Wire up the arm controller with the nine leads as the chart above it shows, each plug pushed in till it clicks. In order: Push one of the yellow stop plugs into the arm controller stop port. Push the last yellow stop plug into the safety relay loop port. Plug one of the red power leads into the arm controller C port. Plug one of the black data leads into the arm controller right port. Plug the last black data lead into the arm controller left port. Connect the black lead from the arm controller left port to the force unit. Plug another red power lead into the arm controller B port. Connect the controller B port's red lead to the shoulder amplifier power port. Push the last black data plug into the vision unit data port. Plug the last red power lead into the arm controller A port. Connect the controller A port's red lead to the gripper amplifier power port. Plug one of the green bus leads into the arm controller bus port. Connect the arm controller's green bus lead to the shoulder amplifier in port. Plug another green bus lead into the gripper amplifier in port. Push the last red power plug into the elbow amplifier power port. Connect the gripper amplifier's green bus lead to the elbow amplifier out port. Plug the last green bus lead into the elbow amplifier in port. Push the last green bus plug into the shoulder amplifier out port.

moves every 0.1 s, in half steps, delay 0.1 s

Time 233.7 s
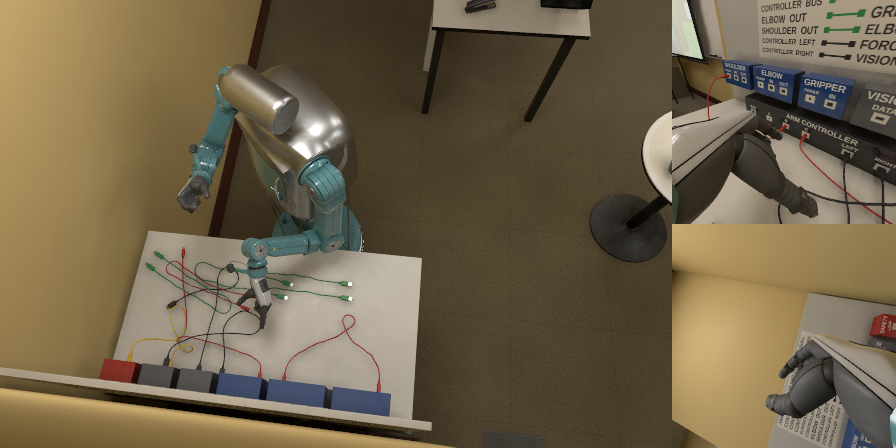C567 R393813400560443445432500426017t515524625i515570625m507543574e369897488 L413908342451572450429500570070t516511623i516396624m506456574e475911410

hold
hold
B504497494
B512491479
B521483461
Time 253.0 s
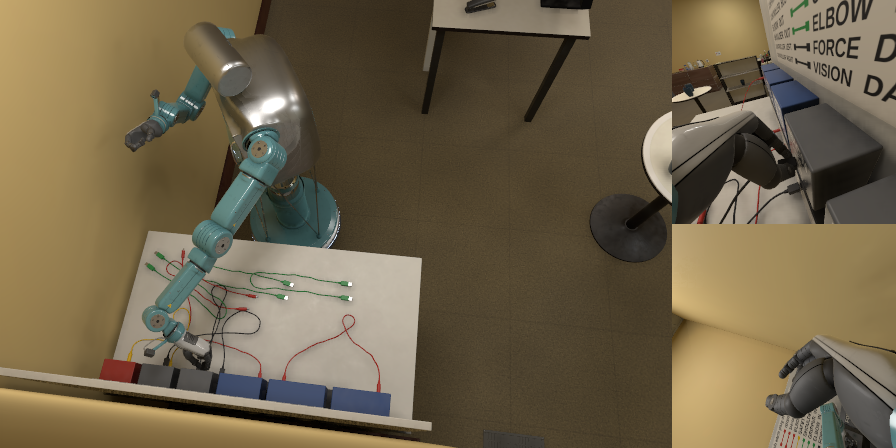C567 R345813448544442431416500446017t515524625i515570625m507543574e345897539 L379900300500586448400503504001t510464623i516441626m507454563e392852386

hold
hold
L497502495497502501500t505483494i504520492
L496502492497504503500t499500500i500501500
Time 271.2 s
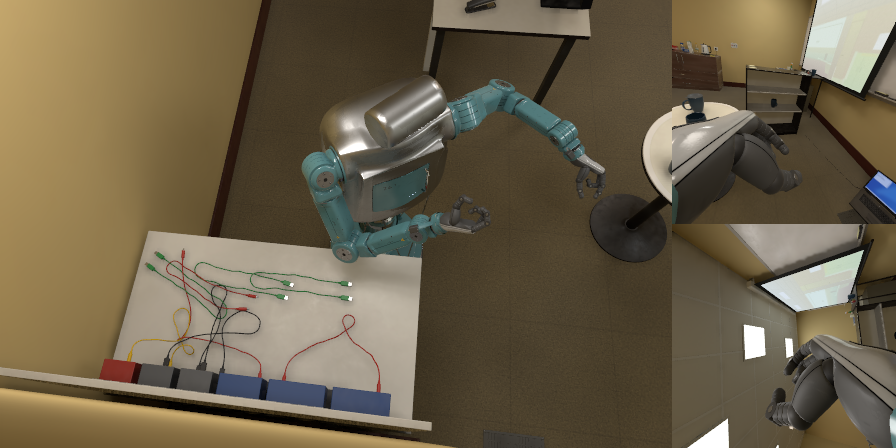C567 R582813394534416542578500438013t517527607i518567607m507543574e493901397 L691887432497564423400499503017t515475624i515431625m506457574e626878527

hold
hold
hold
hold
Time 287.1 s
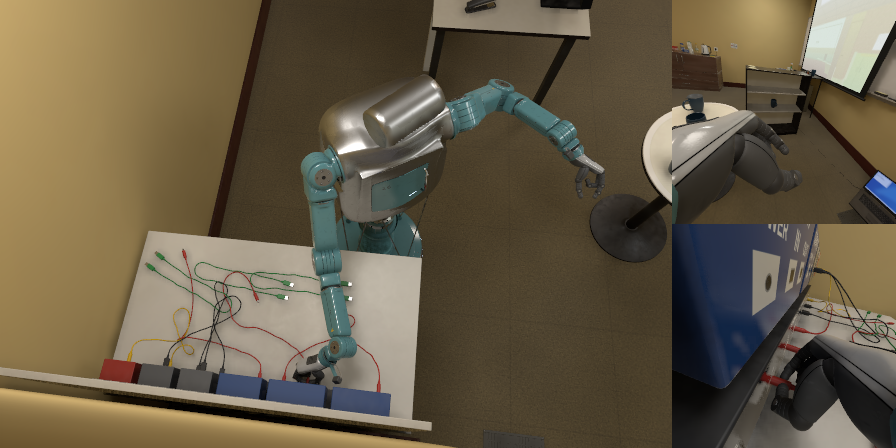C567 R457937290491586450402500518000t516535606i518555609m507545563e475892381 L690886432497564423400500504017t515475624i515431625m506457574e626878527

R502492482
R499496489
R497500497t505519489i505479485
R497500501
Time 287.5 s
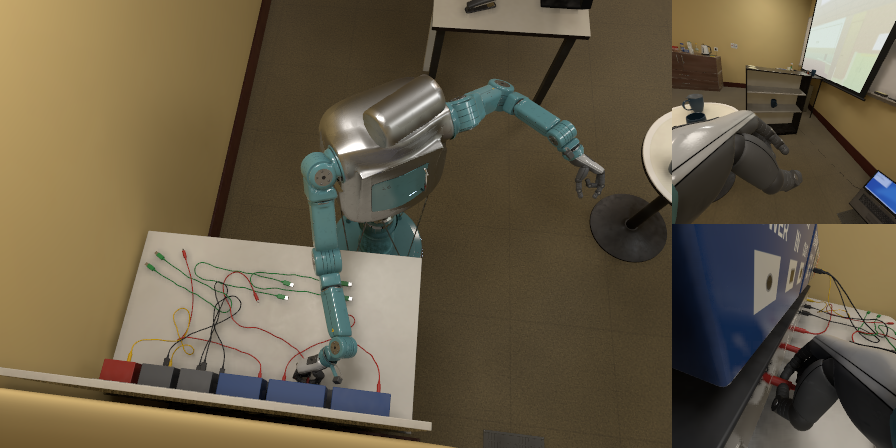C567 R457937290491586449402500518000t516535606i518555609m507545563e475893382 L690886432497564423400500504017t515475624i515431625m506457574e626878527

R499500504
hold
Rt503517489i504482486
Rt503514492i504485490m500500499
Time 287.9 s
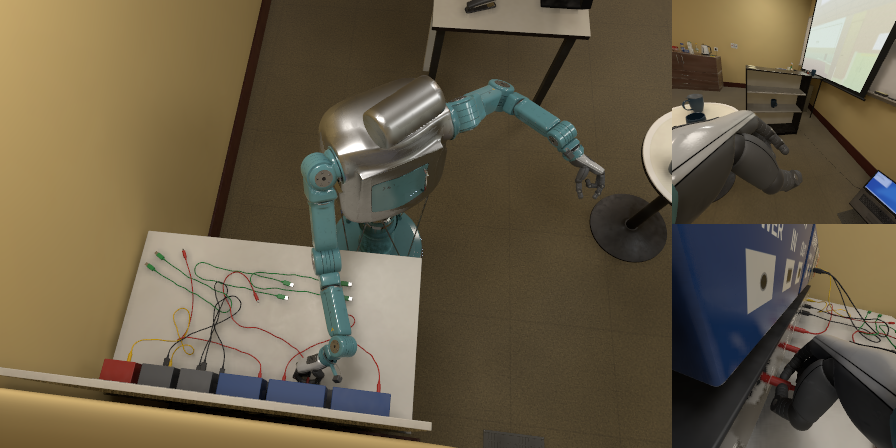C567 R456937290491586449402500518000t516535607i519555610m507545563e475893382 L690887432497564424400500503017t515475624i515431625m506457574e626878527

Rt502509495i502489493
hold
hold
Rt501511493i498488491
Rt501509495i496489492
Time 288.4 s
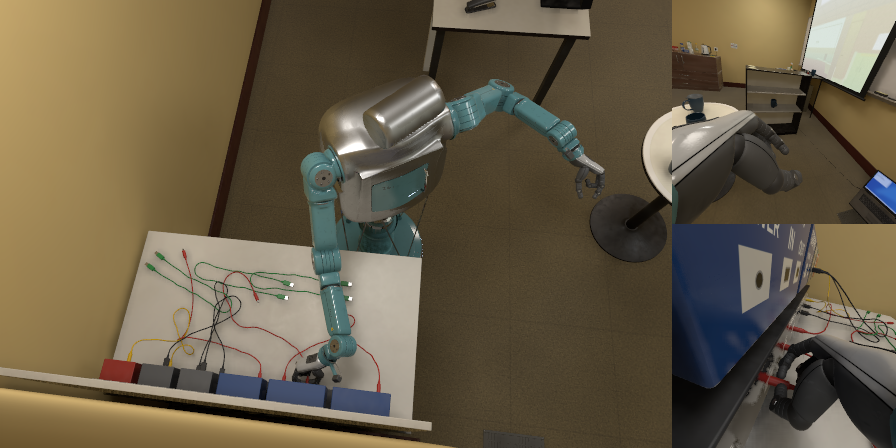C567 R456937291490586449402500518001t517534607i525555610m507545562e475893382 L690886432497564424400500504017t515475624i515431625m506457574e626878527

Rt501503499i499497499
Rt501499500i501500500
Rt501498500i501502500
Rt501497500i501503500
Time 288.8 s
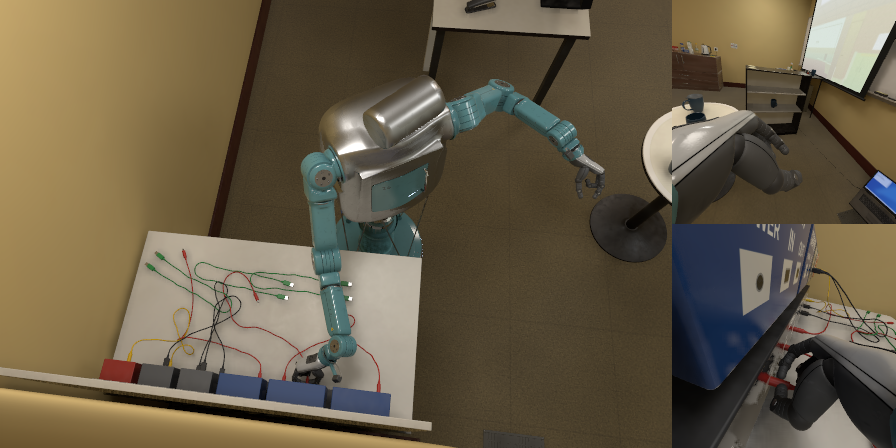C567 R456937290490585449402500518002t517534607i524555610m507545562e475893382 L690886432497564424400500504017t515475624i515431625m506457574e626878527

Rt500497500i501503500
Rt500494500i500509499m500499504
Rt500493500i497510499m500498507
Rt500496500i496508499m500499508
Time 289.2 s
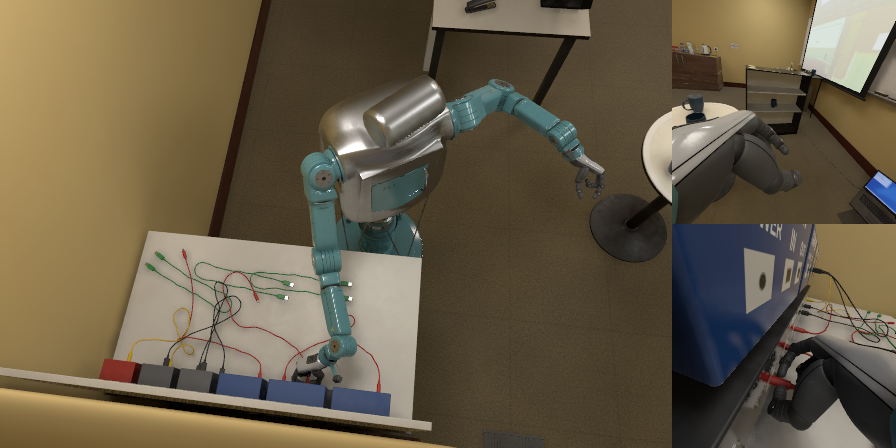C567 R456937290491586449402500518009t517529607i524561609m507545564e475893382 L690887432497564424400500503017t515475624i515431625m506457574e626878527

Rt500499500i495503499m500499507
Rt500502500m500500506
Ri497500499
R499500497
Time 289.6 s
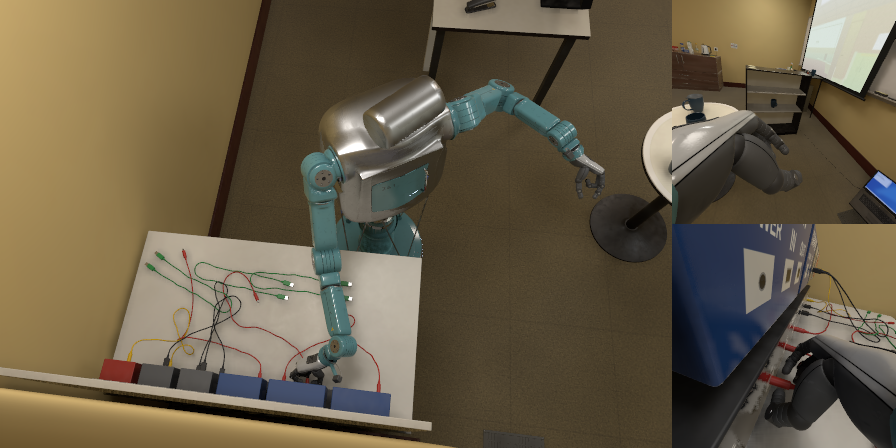C567 R456937290491586449402500518013t517527607i519567608m507543573e475893382 L690887432497564424400500504017t515475624i515431625m506457574e626878527

hold
R501498504i499500500
R503490528
R508480553
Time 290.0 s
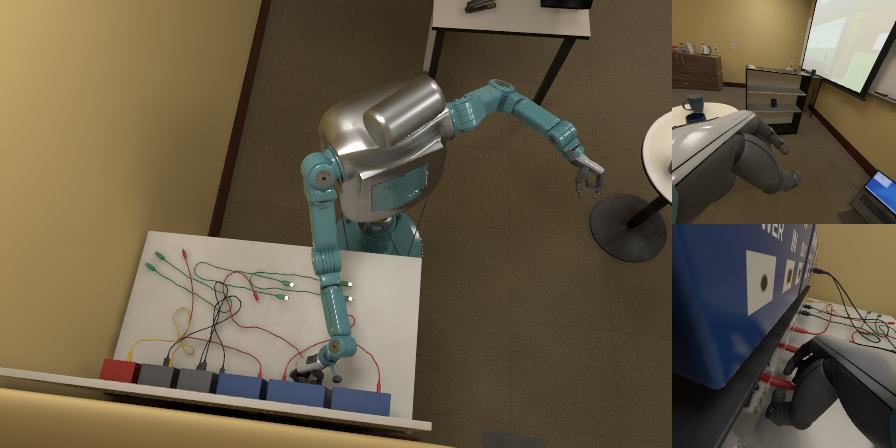C567 R456937291490585449402500518013t517528607i517567608m507544574e474895384 L690887432497564424400500504017t515475624i515431625m506457574e626878527

R509466579496502501500e478550571
R510456596491502501500e464552583
R509458611486502504500e458548594
R509466617484504503500e466542601
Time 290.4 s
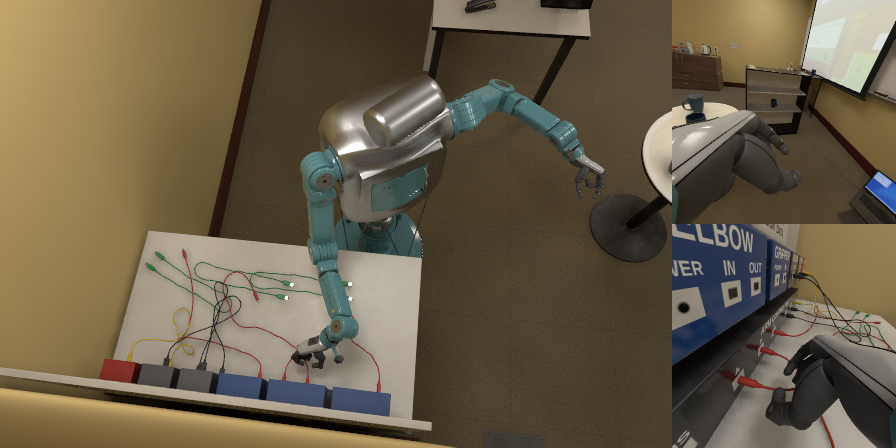C567 R458929309490583445402500518012t517528607i517567608m507544574e468906402 L690887432497564424400500504017t515475624i515431625m506457574e626878527

R507474623484504503500e473534605
R501480623486504504500e474526609
R485484620489502503500e464514613
R464486613491502503500e454502611
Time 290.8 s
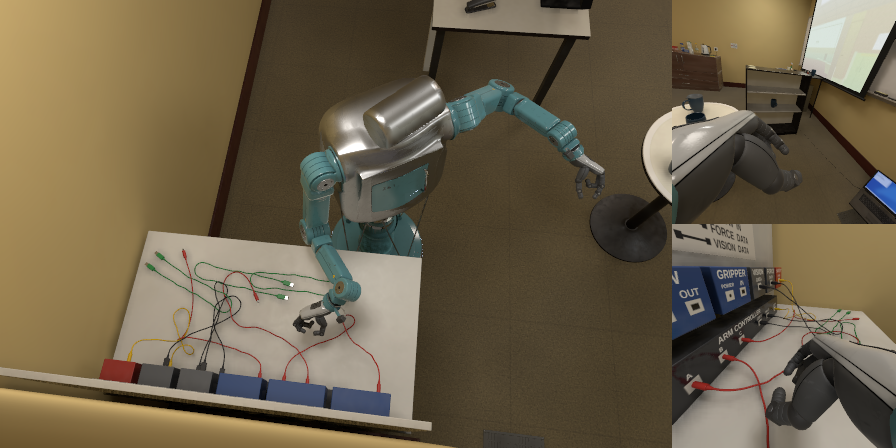C567 R459923334487576436402500520012t517528607i517567608m507544574e461911425 L690887432497564424400500504017t515475624i515431625m506457574e626878527

R435486594e441490600
R409488571502500501500e437480588
R390490545507496498500e439474568
R381492528509496499500e439470551
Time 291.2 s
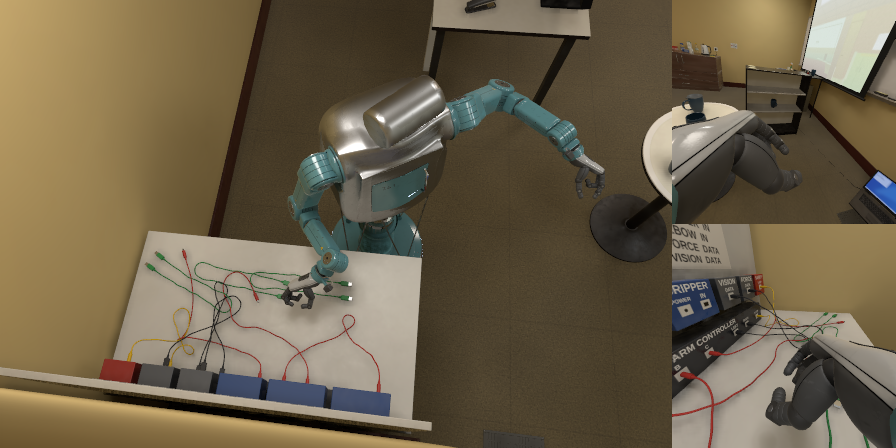C567 R443920352487575435402500520012t517528607i517567608m507544574e448908444 L690886432497564423400500504017t515475624i515431625m506457574e626878527

R379494523511496499500e437466542
R380498530511496499500e440460547
R389502547509496499500e451454564
R407508564509496499500e468452576
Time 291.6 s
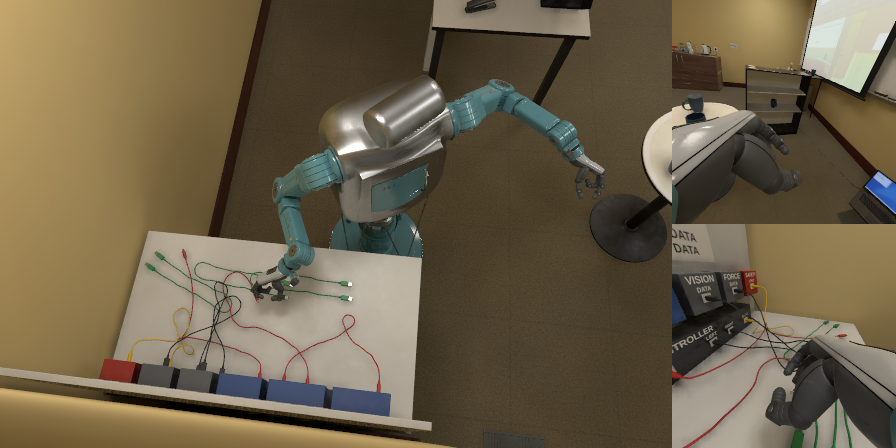C567 R418920358490579440401500516012t517528607i517567608m507544574e435899455 L690887432497564424400500504017t515475624i515431625m506457574e626878527

R448520573508498501500e494458582
R487532570506498500500e504462575
R506538540e506478544
R507538511502500501500
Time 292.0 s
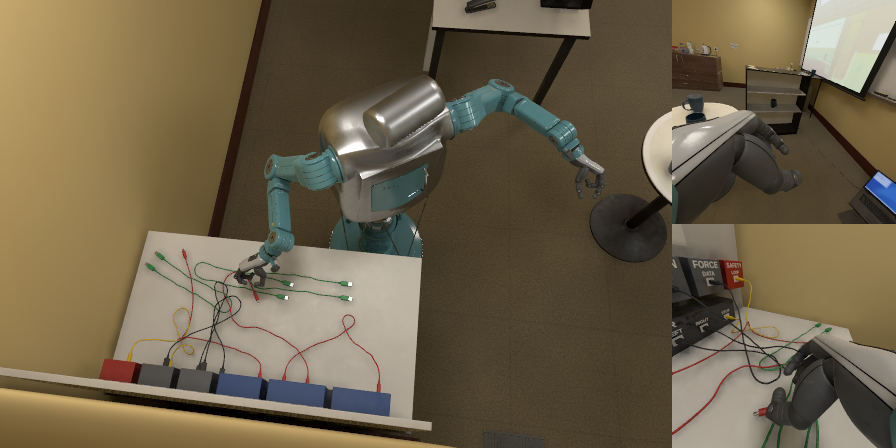C567 R409925373492582444401500514012t517528607i517567608m507544574e435891469 L690887432497564424400500504017t515475624i515431625m506457574e626878527

R503526499502500501500
hold
hold
hold
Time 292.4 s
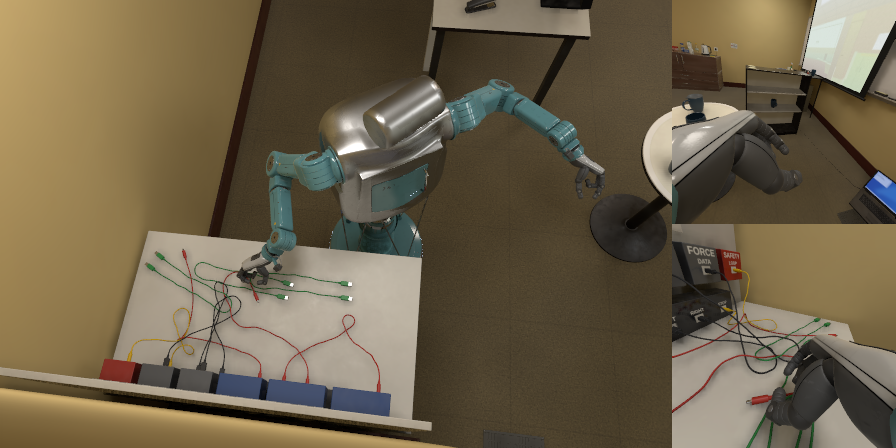C567 R409929373492583445401500514012t517528607i517567608m507544574e436892469 L690887432497564424400500504017t515475624i515431625m506457574e626878527

hold
R497502476t500498500i500502500
R494508454500502500500
R495522446t500498500e490524442
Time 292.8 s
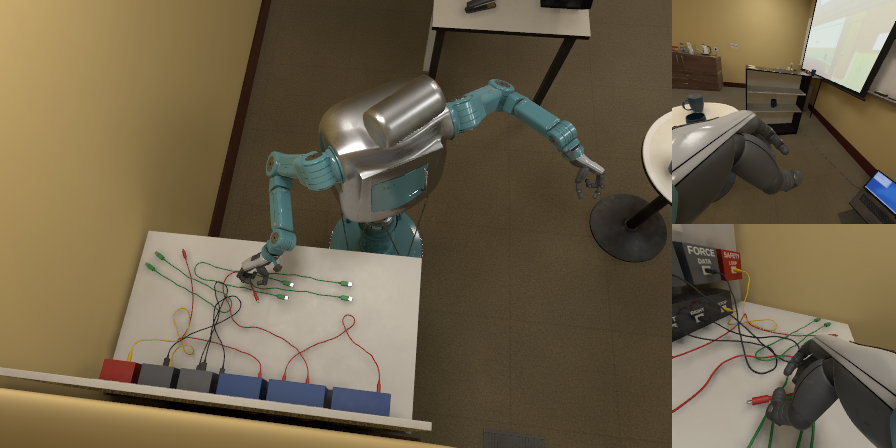C567 R409929370492583444401500514014t517527607i517568608m507544574e435895464 L690887432497564423400500504017t515475624i515431625m506457574e626878527

R496536450500502500500
R498544474500502500500
R501548498
R503544509
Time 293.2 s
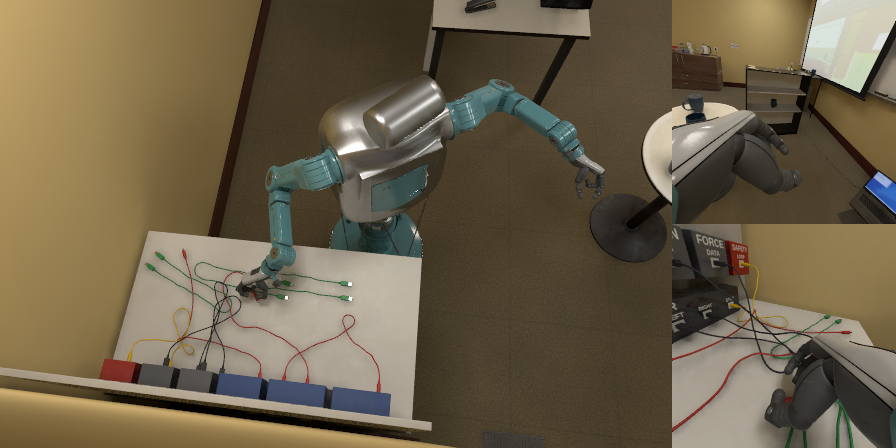C567 R408937362491583445401500516015t517526607i517569608m507544574e436898458 L690887432497564424400500504017t515475624i515431625m506457574e626878527

R503538511e508502509
R501530509e504500506
R500522506
R501512504
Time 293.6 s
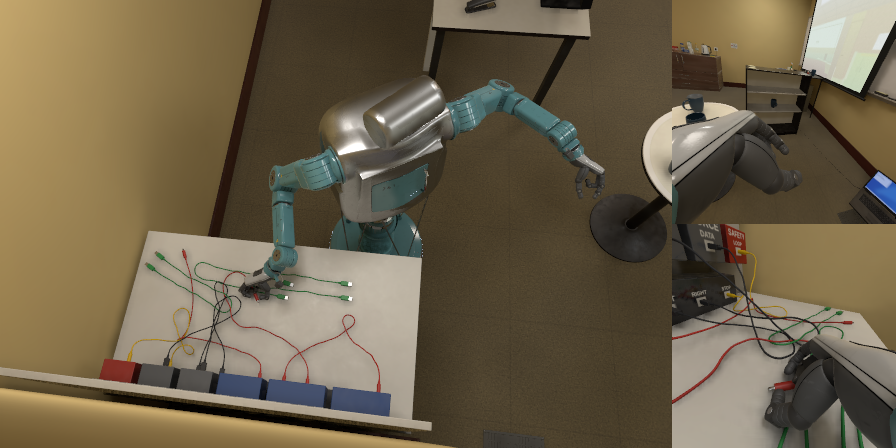C567 R408945364491583445401500516015t517526607i517569608m507544574e438899459 L690886432497564424400500504017t515475624i515431625m506457574e626878527

hold
Rm499500501
hold
Rt500503500i500497500
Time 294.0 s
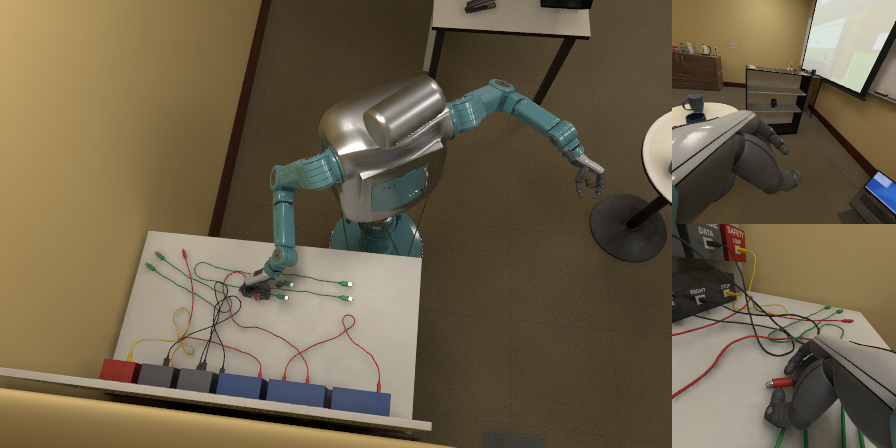C567 R408945364491583445401500516015t518526607i517569608m506544573e438899459 L690887432497564424400500504017t515475624i515431625m506457574e626878527

R500506500t500505500i500495500m500500501
hold
Ri501495500
Ri501495500
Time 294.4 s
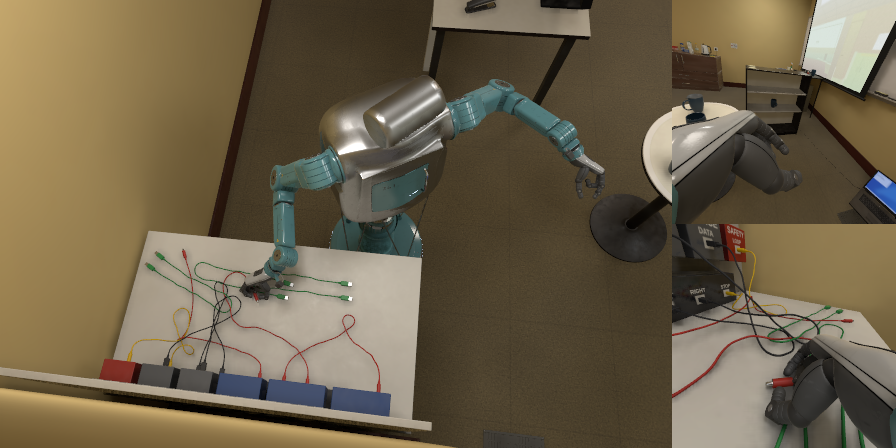C567 R408945364491583445401500516009t518530607i517565608m506543573e438899459 L690887432497564424400500504017t515475624i515431625m506457574e626878527

Ri501495500
Rt499502500i500495500
Rt499503500i500495500
Rt500503498i500496498
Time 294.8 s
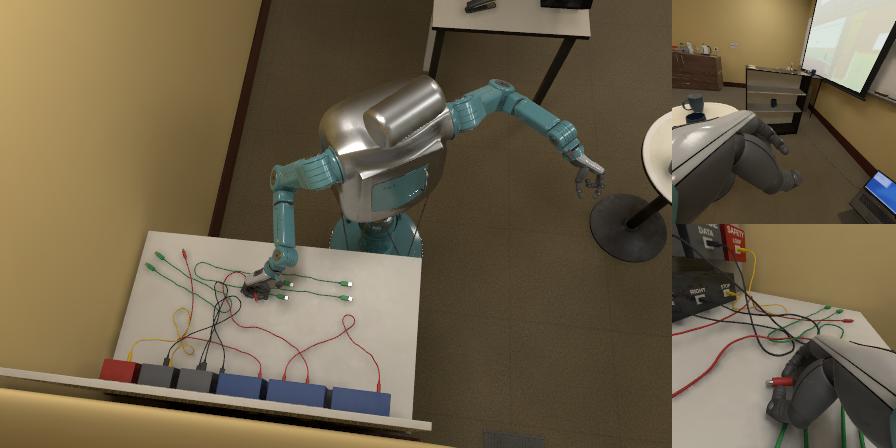C567 R408945364491583445401500516006t518531607i518560608m506543573e438899459 L690887432497564424400500504017t515475624i515431625m506457574e626878527

Rt501511495i502489494m500500498
Rt502518490i504483489m500500497
R502506501t502519490i504482489m500500497
Ri503484491m500500497
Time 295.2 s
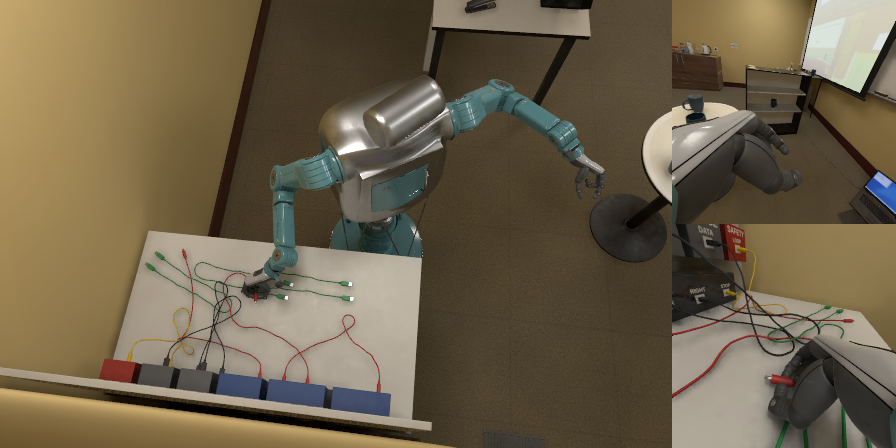C567 R408946364491583445401500516000t518535605i519556606m506543570e438899459 L690887432497564424400500504017t515475624i515431625m506457574e626878527

Rt502517491m500500497
R499500502m500500497
R500478500i503484490m500500497
R501448496
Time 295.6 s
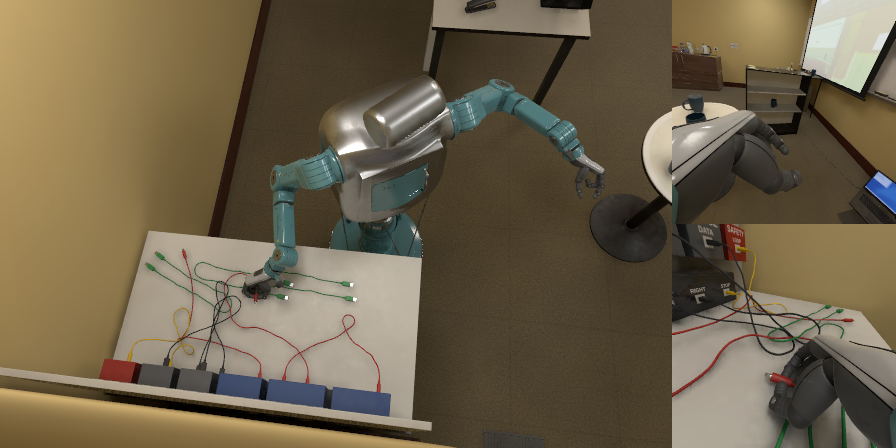C567 R409945364491583445401500516000t518536606i519556607m506543567e438899460 L690887432497564424400500504017t515475624i515431625m506457574e626878527

R508420477503500499500t501513492i502487492m500500497e474494477
R513404456504498499500t501509495i502491495m500500497e465498446
R520406435504498499500t500508495e467506415
R525414420504498499500t501511494i501490494m500501499e474510390
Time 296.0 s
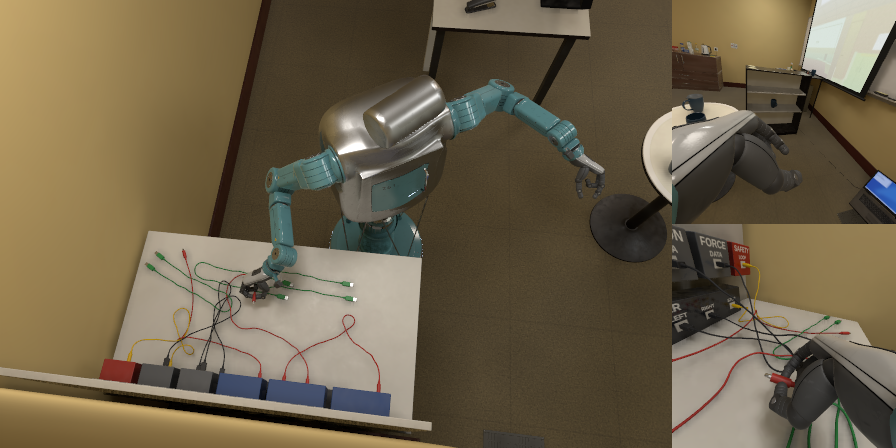C567 R411928358492584446401500515000t518535606i521556607m506543564e432899449 L690886432497564424400500504017t515475624i515431625m506457574e626878527

R529424408504498499500t501511494m500502499e482506372
R527434399506498500500t501507496i498493496e489496363
R527448393507498498500t502508496e497486364
R525458388t502510495i500491495e508476370
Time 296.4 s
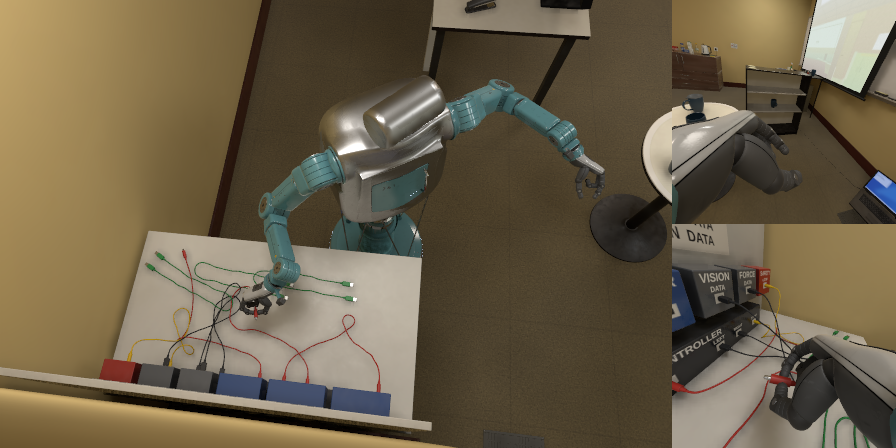C567 R417913338493586450401500514001t518535606i520556607m506545562e430898421 L690886432497564424400500503017t515475624i515431625m506457574e626878527

R520470384504498499500t502512493i502489494e518472377
R513480384504498499500t502514492i503487493e523466387
R506488394503498499500t502516491i501486491
R499494407503498499500t502518489i500484489
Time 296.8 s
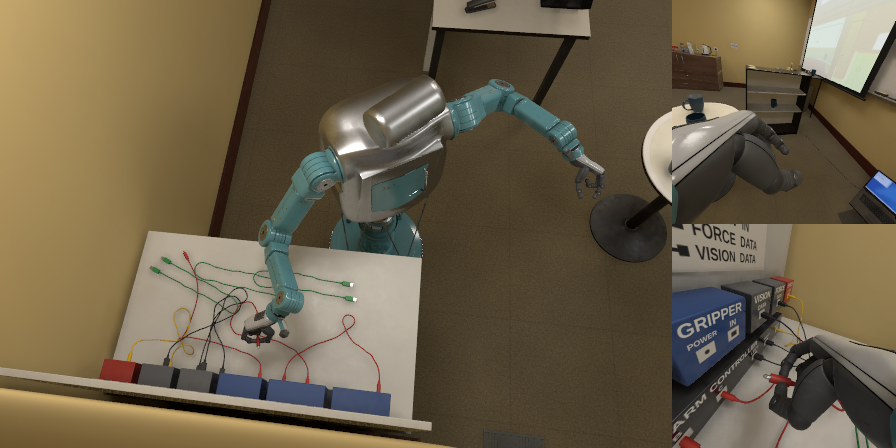C567 R420907314494588453401500513000t518535606i520555607m506545562e434891397 L690887432497564424400500503017t515475624i515431625m506457574e626878527

R497500427i503485490
R496500448t503519489i504483490
R496502473
R499502491t502517490i503484491
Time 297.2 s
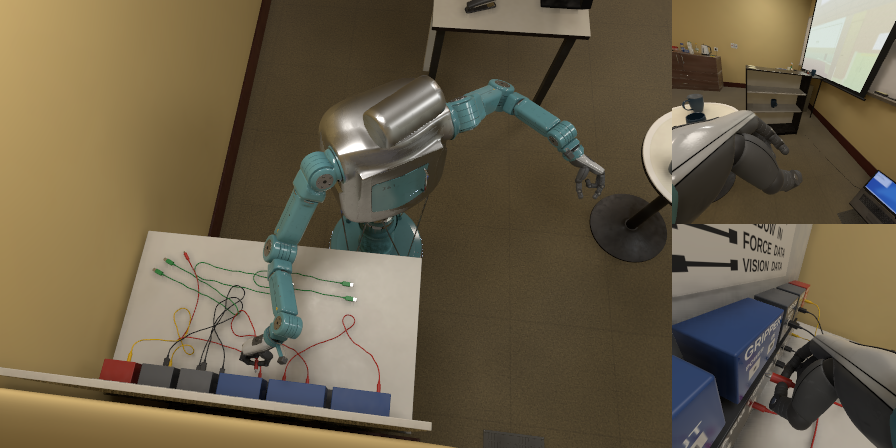C567 R419906300494589454401500513000t518535606i519555607m506545562e438887387 L690887432497564424400500503017t515475624i515431625m506457574e626878527

Rt502514493i503488493
Rt501509496i502491496m500500499
Ri502492496
hold
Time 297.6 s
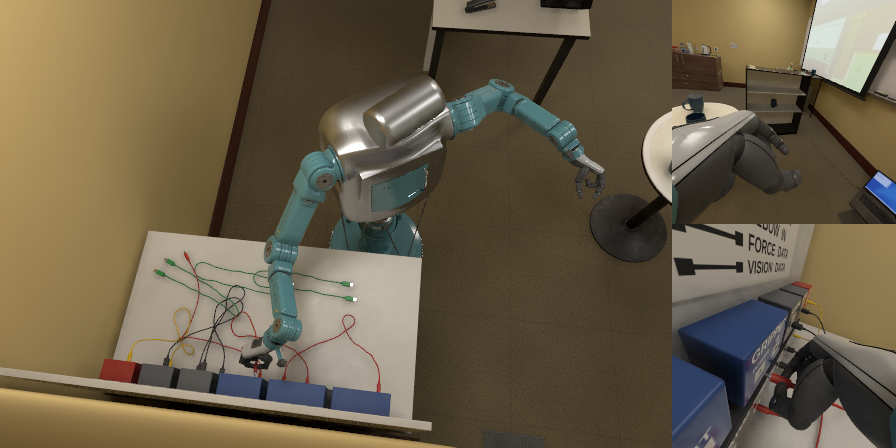C567 R419906299494589454401500513001t518535606i519555608m506545562e438887388 L690887432497564424400500504017t515475624i515431625m506457574e626878527

Rm500500501
hold
R501500498500504500500
R497502495500510500500
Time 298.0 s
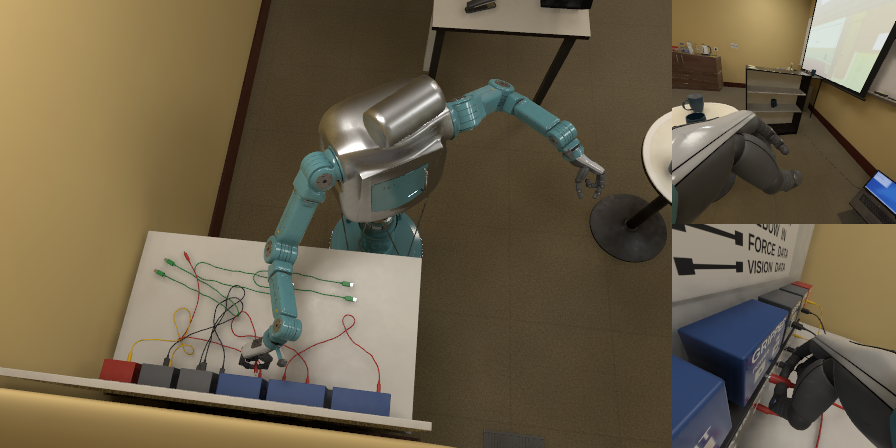C567 R419907299494589454401500513001t518534606i520555608m506545562e439887387 L690887432497564424400500504017t515475624i515431625m506457574e626878527

R496502494499510502500
R497500495499506502500
hold
R501500496
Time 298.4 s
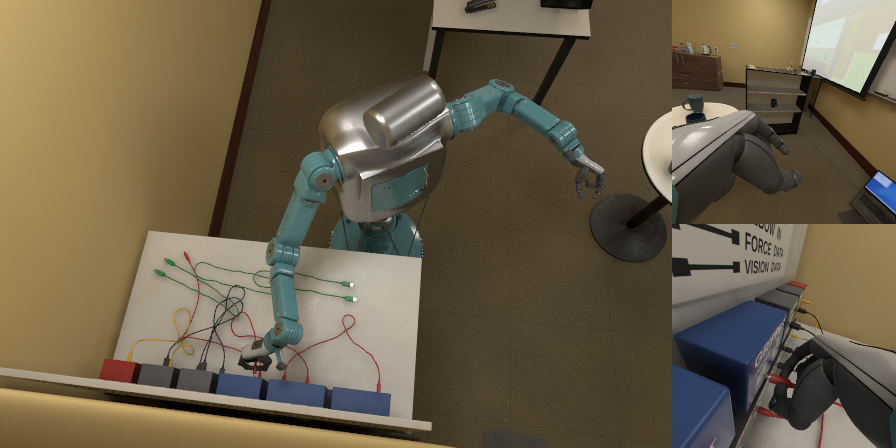C567 R419907298491588454402500518001t518534606i520555608m506545562e440886385 L690887432497564424400500504017t515475624i515431625m506457574e626878527

R500500494
hold
R501498496
R502496494
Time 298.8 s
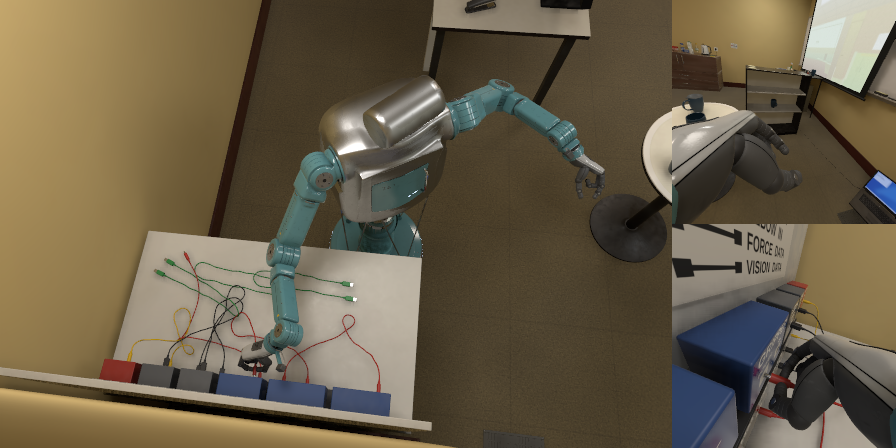C567 R419907298491588454402500519001t518535606i520555608m506545562e441886385 L690887432497564424400500504017t515475624i515431625m506457574e626878527

Ri500490494
R501498496t502512494i501488493
Rt503514492i502487491
Rt503516491i503486490
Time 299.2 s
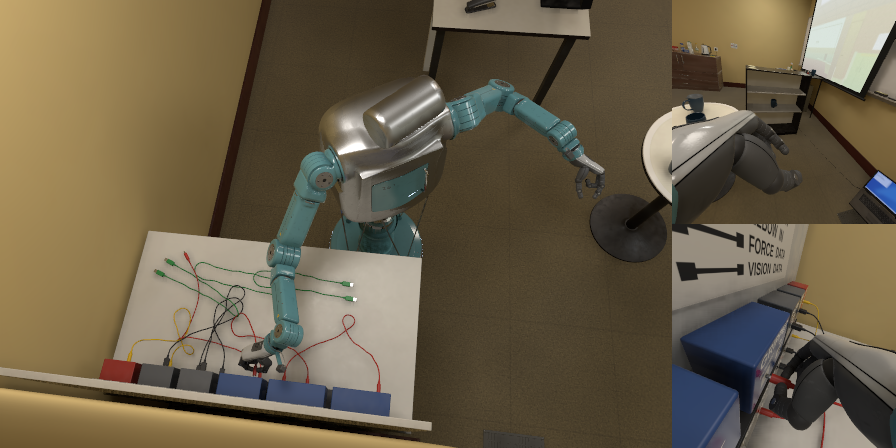C567 R419906297491588454402500518001t518535606i519555608m506545562e441885384 L690887432497564424400500504017t515475624i515431625m506457574e626878527

Rt503518490i504484489
R499500497t503520488i504483488
hold
hold
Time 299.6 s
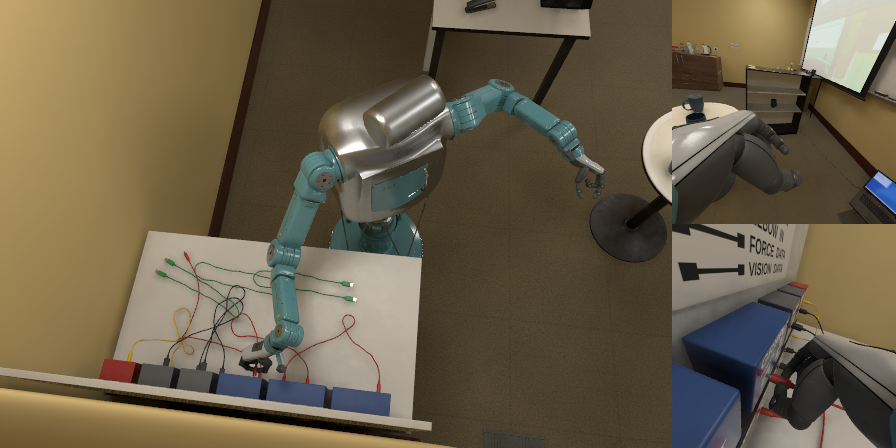C567 R419906297491588454402500518000t518535606i519555607m506545562e441885384 L690887432497564424400500504017t515475624i515431625m506457574e626878527

R499498496t503519489
R501496492
R499496489
R501496485
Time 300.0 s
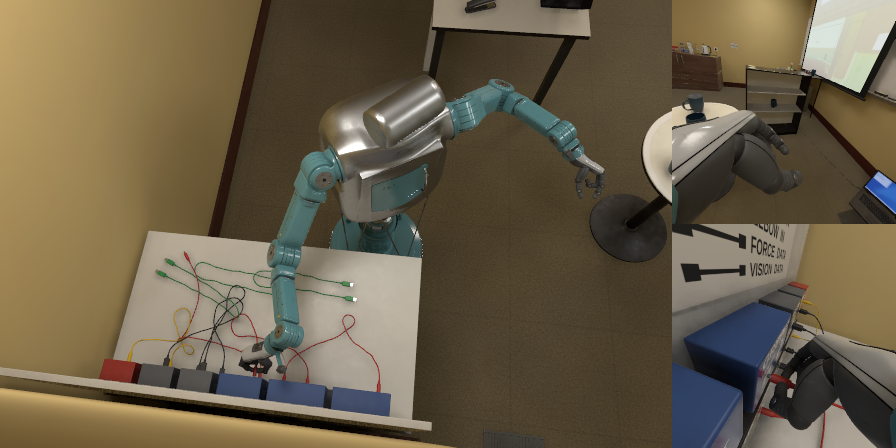C567 R419906296491588454402500519000t518535606i519555607m506545562e441885383 L690886432497564423400500504017t515475624i515431625m506457574e626878527

R499494483
R500494481
R501496479
R502496482
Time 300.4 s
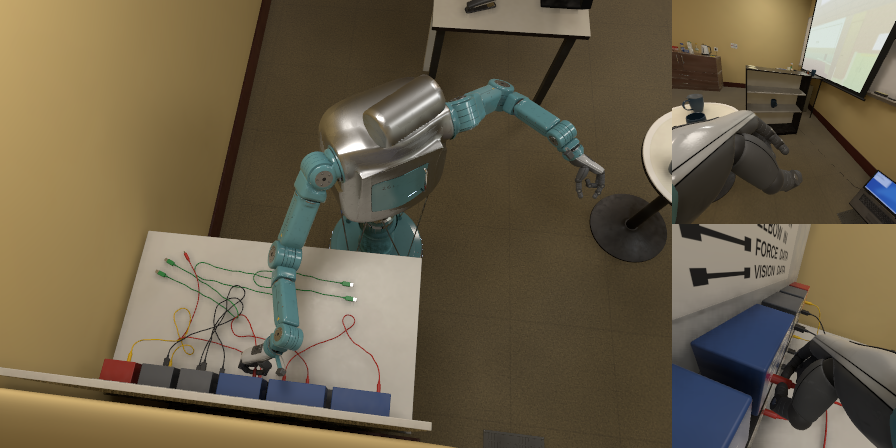C567 R419906295491589455402500519000t517535606i519555607m506545562e443884382 L690886432497564423400500504017t515475624i515431625m506457574e626878527

R502494482
R503494484t504519489
R501498492
R498500499
